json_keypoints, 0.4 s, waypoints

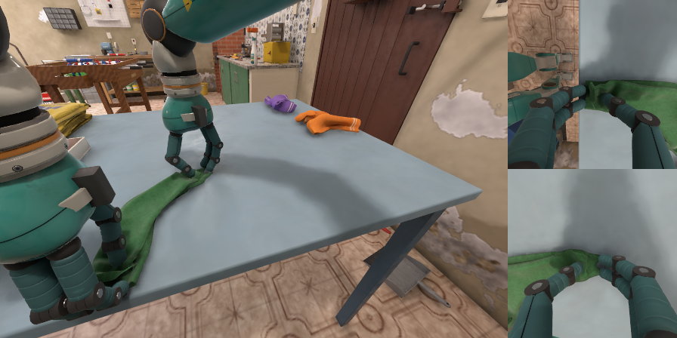R 535 -11 20, 0 0 -100, 50 -87 0, 22, tips 0 -22 146, 12 17 146, -12 17 146. L 339 98 20, -2 0 -100, 100 1 -2, 22, tips 0 22 146, 12 -18 147, -12 -17 147. Base. Head -17 34. Camera 192 -26 234, 79 -24 -57, -30 -95 0
{"right": {"points": [534.8, -11.0, 139.7, 524.2, 7.0, 19.7, 545.3, -29.6, 19.7], "thumb": [0.0, -22.2, 145.7], "index": [11.5, 17.1, 146.5], "middle": [-11.5, 17.2, 146.5]}, "left": {"points": [341.5, 99.0, 140.1, 359.6, 98.6, 19.6, 317.5, 98.4, 20.6], "thumb": [0.0, 21.8, 145.7], "index": [11.5, -17.7, 147.1], "middle": [-11.5, -17.2, 146.7]}, "base": [0.0, 0.0, 0.000], "head": [-0.301, 0.601]}

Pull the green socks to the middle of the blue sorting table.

{"right": {"points": [537.2, -14.8, 139.1, 522.7, 10.0, 19.0, 551.7, -40.5, 19.2], "thumb": [0.0, -32.3, 145.9], "index": [11.5, 24.6, 146.5], "middle": [-11.5, 24.7, 146.5]}, "left": {"points": [337.4, 99.4, 139.5, 364.1, 99.2, 18.8, 304.8, 98.9, 20.3], "thumb": [0.0, 33.5, 145.8], "index": [11.5, -24.8, 146.8], "middle": [-11.5, -24.8, 146.6]}, "base": [0.0, 0.1, 0.000], "head": [-0.300, 0.599]}
